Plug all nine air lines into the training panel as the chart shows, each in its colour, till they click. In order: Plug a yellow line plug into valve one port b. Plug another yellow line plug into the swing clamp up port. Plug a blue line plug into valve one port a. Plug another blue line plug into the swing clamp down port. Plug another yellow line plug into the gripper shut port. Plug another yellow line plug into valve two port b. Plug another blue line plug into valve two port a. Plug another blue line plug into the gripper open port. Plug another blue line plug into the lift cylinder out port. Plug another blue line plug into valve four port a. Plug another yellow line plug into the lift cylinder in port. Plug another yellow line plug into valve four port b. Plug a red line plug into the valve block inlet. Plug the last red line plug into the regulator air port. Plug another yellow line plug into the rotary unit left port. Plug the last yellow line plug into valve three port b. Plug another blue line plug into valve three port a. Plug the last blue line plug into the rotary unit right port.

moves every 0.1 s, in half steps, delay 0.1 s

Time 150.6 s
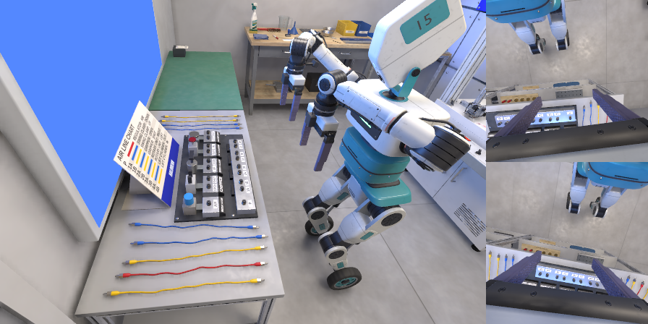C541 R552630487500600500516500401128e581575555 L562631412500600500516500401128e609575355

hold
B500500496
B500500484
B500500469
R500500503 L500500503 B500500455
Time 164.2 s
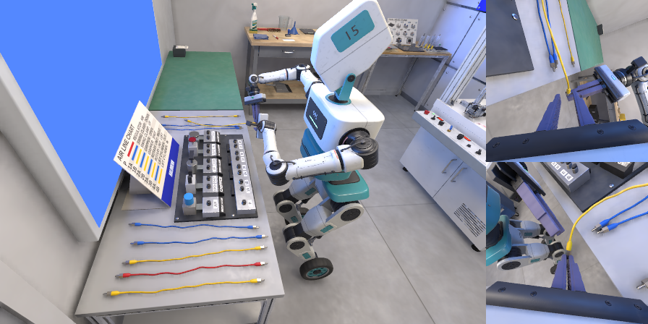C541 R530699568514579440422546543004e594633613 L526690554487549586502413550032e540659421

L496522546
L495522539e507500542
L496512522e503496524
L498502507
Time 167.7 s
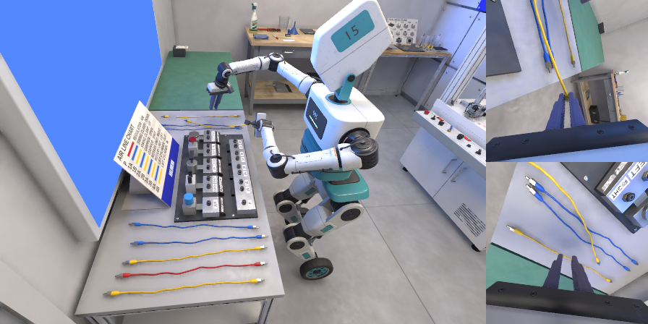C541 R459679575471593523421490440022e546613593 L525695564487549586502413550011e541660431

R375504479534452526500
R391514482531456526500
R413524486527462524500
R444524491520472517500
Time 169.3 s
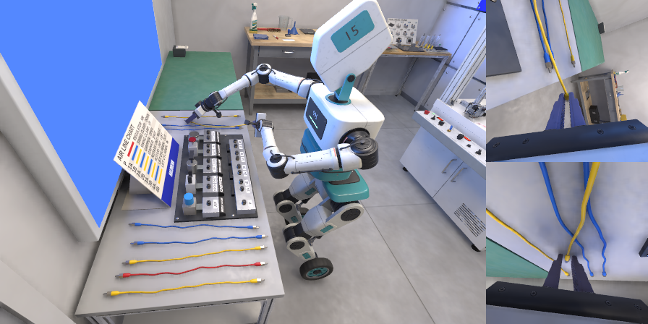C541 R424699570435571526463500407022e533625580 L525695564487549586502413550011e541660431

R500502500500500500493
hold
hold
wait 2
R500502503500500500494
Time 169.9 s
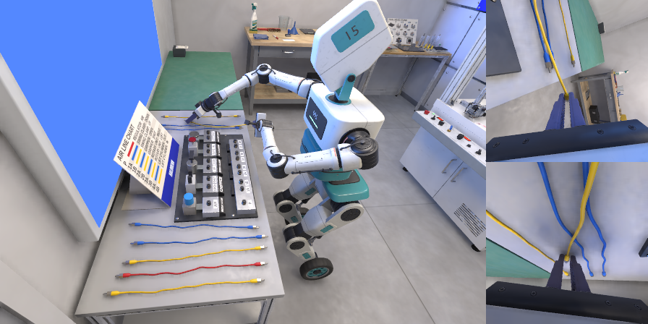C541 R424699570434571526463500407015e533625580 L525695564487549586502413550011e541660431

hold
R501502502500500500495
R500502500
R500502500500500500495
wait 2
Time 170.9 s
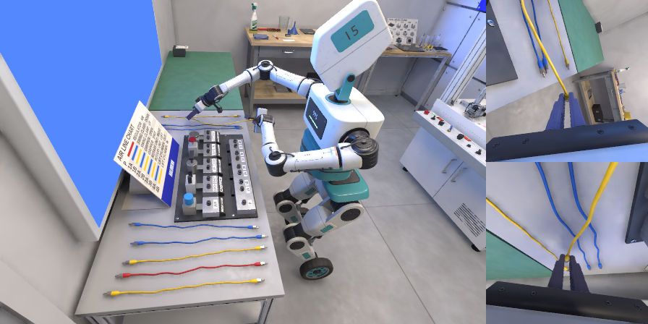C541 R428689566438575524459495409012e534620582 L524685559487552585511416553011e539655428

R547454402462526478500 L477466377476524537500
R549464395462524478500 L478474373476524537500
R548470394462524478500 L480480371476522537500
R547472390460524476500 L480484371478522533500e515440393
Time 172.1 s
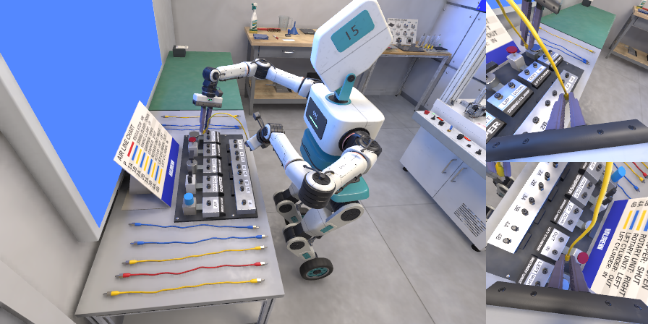C541 R459667494488593466411475461012e526612564 L512668476471570566575474561011e554621363

R533476380461520468500e485514462 L480474371487504519500
R530480380461520468500e484528464 L480480371486504518500
R527498386460520466500e484546469 L478494373486504518500
R522520398461520468500e486552475 L479516385487504519500
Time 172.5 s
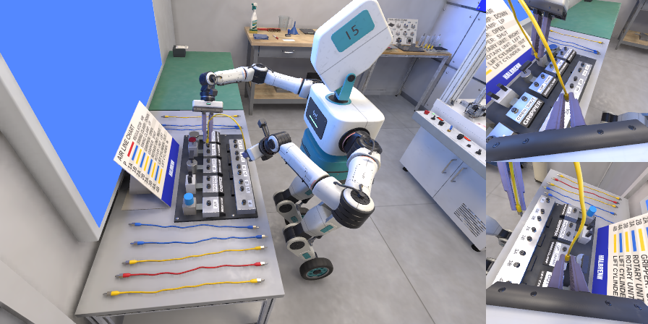C541 R466663468503581441402489481012e522616555 L508663448462571560579491560011e574620348

R511546440474512480500e492550488 L486544430492502512500
R503560479491504492494e500546503 L494560476
R500542500497502500494e498524504 L499542496
R500516503498500501494e500508506 L502516499
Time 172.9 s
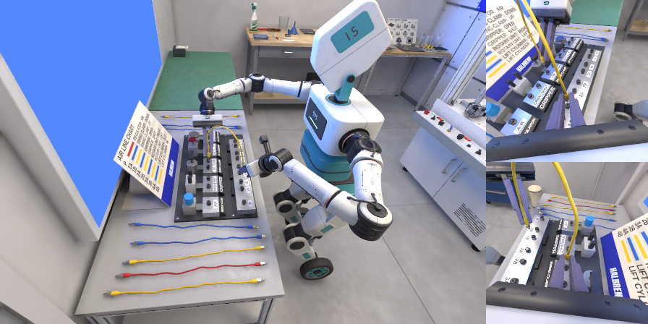C541 R468672457508571430401501489011e521626552 L505672436458571557581500559011e585625343

L502504499
hold
hold
hold
hold
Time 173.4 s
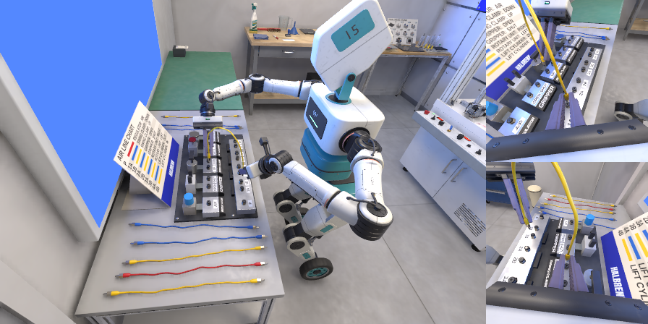C541 R468673457508570429401500489011e521627553 L506673436458571557581500559011e585625342

R497522500 L497518500
R493542501 L493536498
R493540501 L493536498
R497526500 L497524500
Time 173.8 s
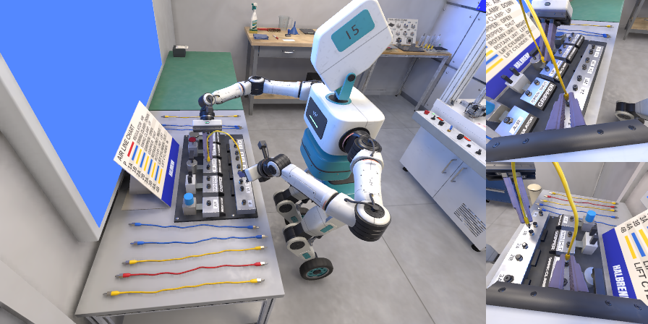C541 R467679457508570429401500489011e521630552 L505678435458571557581500559011e585626343

R500520500 L500518500
R500528500 L500518500
L502516499
hold
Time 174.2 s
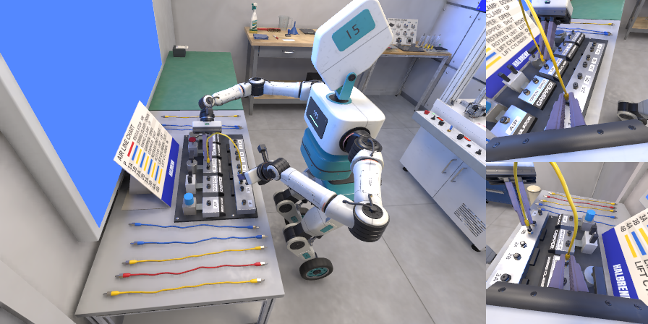C541 R467680457508569428401499489011e521632552 L504681436457570557580501559011e585628343

R500530500507500499500
hold
R502526499
R500512500
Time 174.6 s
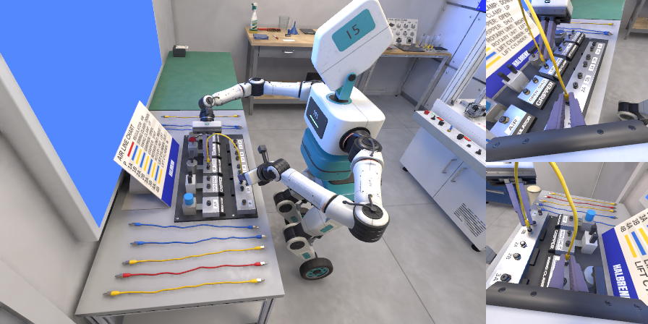C541 R467680457508569428401499489011e521632552 L504681436457570557580501559011e585628343

R502500499
R500496497
R502498496
R500504497
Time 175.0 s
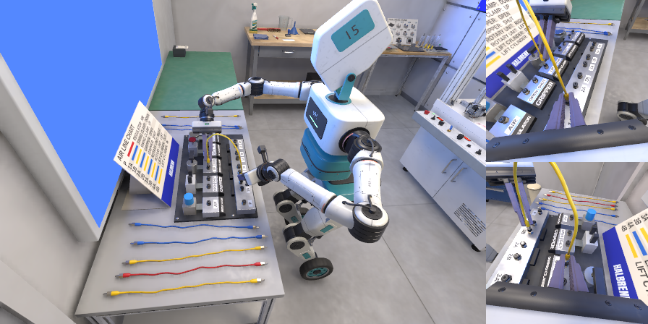C541 R467679457508571430401500489011e520631551 L504682436458570558581500559011e585628343

R500510497
R500514500
R500520500
R500522500
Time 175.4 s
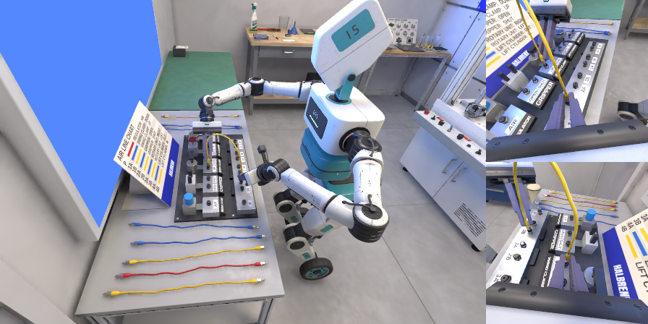C541 R467680457508570429401500489011e520631551 L504682436457570557580500559011e585628343

hold
hold
R500510497
R500498500
R500496503
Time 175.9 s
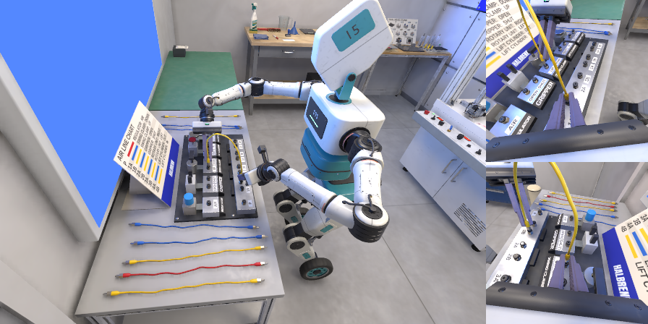C541 R467680457508570429401500489011e520631551 L504682436457570557580500559011e585628343

R499498508
R498504507
R500510503
R500514500
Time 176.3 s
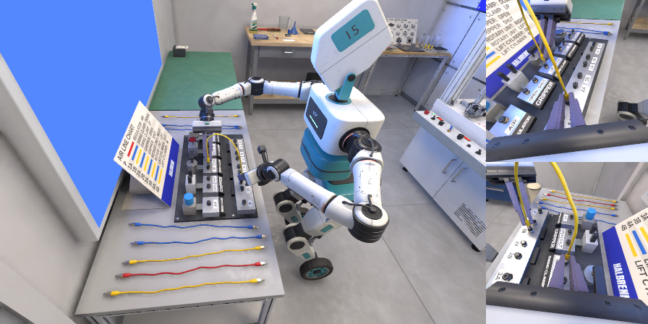C541 R467680458508571430401500489011e521631552 L504682436458570558581500559011e585628343

R501518502
hold
hold
hold
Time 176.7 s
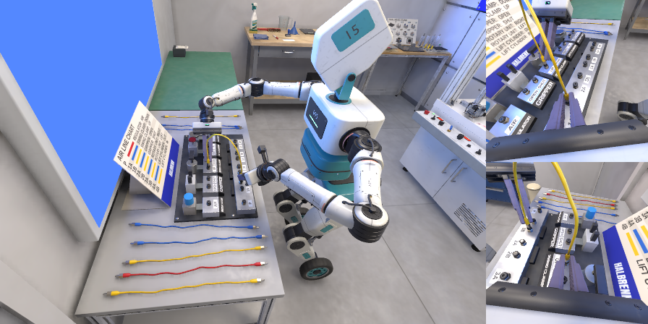C541 R467681458507570429401500489011e521632552 L504682436457570557581500559011e585628343

R500518500 L502516499
R500528500 L502526499
R500534500 L502534499
R500538500 L502538499
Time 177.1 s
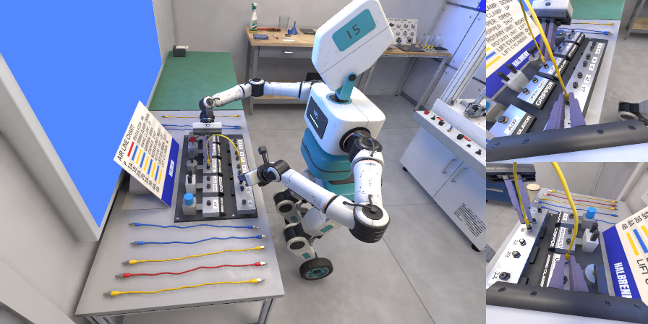C541 R467682458507569428401499489011e521633552 L504683436457569558580501559011e585629343

R501538502 L502532499
hold
hold
hold
R500514503 L502514499
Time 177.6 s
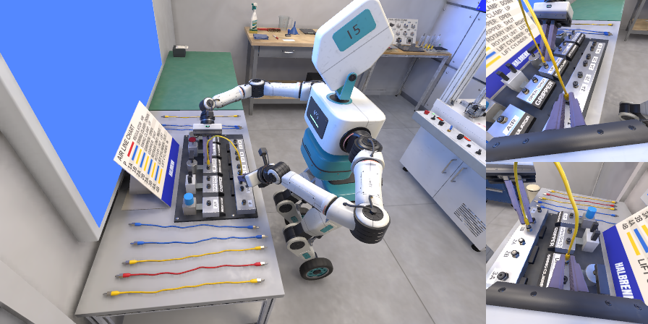C541 R467683457507569428401499489011e521634552 L504683436456568558580501559011e585629342

R500500503 L502502499
R500496503 L502498499
hold
hold
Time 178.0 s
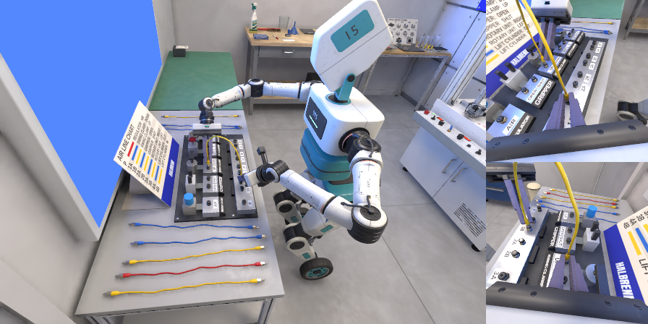C541 R467683457508570429401500489011e521633552 L504683436458570558581500559011e585629343

R500496503500500500513 L502498499499500498513
hold
hold
hold
hold
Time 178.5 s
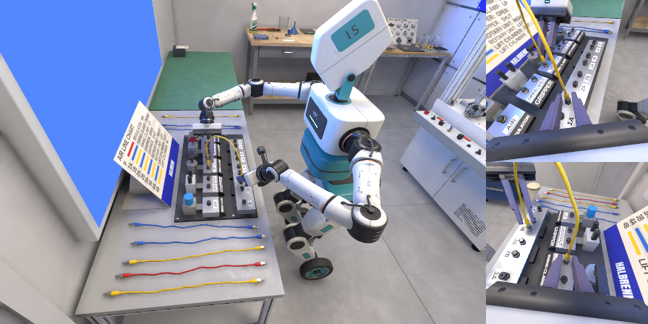C541 R467683457508570429401500489024e521633552 L504683436458571557581500559024e584629343

hold
R497486518500500500492 L511486485
R495462549 L530462458
R499452581500510497500 L546454462502498490500
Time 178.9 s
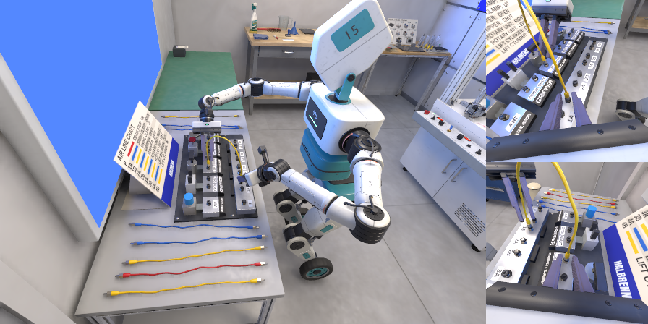C541 R467681459508571430401500489024e521632553 L505682434458571557581499559024e586628342

R509464598496528490500e539478607 L553466496506494473500e524492494
R523486608495542483500 L551486543508492458500e470484508
R538504610494548478500 L544504584507490454500e422484523
R551514607497548476500 L537514606506490458500e398484539
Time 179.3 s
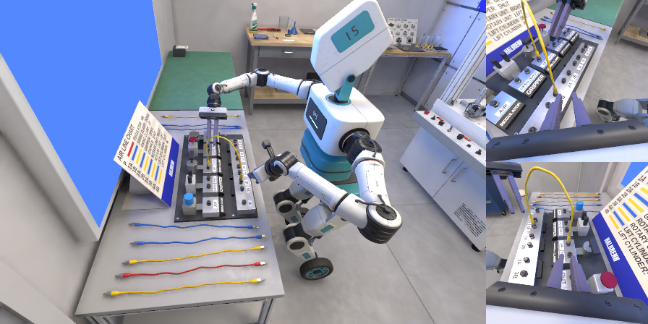C541 R470674482496569428401508513016e529627574 L517675436471576559575480563024e591626341

R558518606500546473500 L534518614505490466500
R560516604506544471500 L528512617505490472500
R561514603510542469500 L527508618507488475500
R560514602516542470500 L521506618510486478500
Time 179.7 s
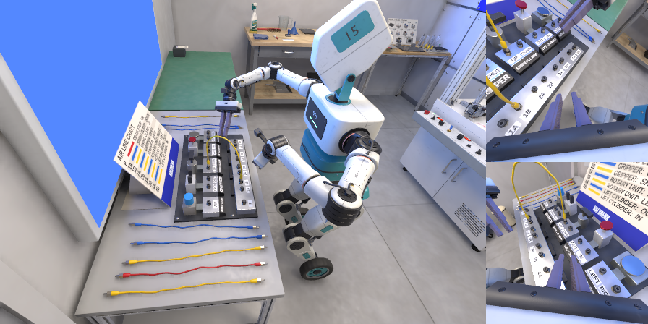C541 R482677506485572432415526547016e548626597 L524678461486579560562460567024e568623351

R560514602522540467500 L519504619514484480500
R557512601528540468500 L515500620518482481500e432502574
R553512600532540469500 L512496620520480480500e439504575
R551512597533538471500 L512494620523480480500e445514577
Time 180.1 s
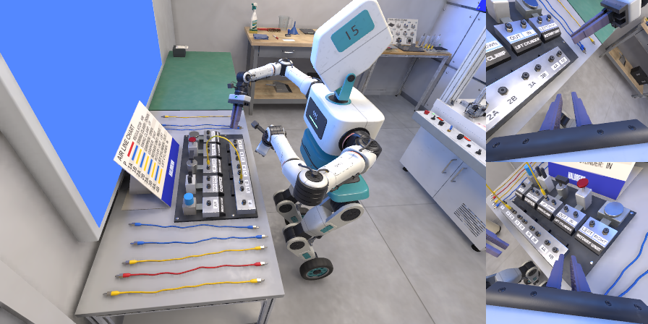C541 R493679525483583447438533571016e564624606 L527678484491575565548446569024e551622367

R547512592536538471500 L508494618525476480500e453530576
R540514588540538473500 L505492618530474476500e461544574
R535518582541538474500 L504492619533474474500
R528524571538534477500 L499496610533474474500
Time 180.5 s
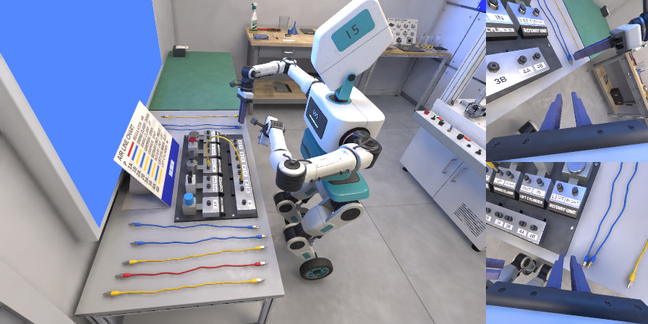C541 R505683547491597478473518594016e569623608 L530677513490562578523425563024e540628384

R520530557532530482500 L495498597530478476500
R513528536523520490500 L496502568521484484500e500572545
R505514514512508495500 L495502528510492494500e503534519
Le503510500
